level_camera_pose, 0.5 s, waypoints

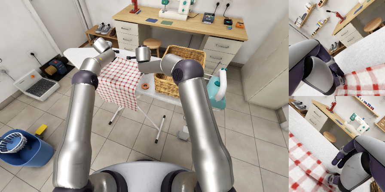R -2 529 705, 3 97 25, 12 -26 96, 28, tips 17 29 136, 24 73 139, 6 74 138, -14 77 136. L -264 527 807, -16 94 31, 3 31 -95, 0, tips 17 -34 136, 22 -49 136, 6 -47 135, -12 -53 134. Camera 1436, 0 79 61, 100 0 0
R500632426503597525512474596028t500500500i500500500m500500500r500500500 L434632452484594531503531405000t500500500i500500500m500500500r500500500

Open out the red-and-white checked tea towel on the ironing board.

R500632426503597525512474596050t500489501i501512499m500511500r499508498 Lt504463483i498520489m500508495r499499500
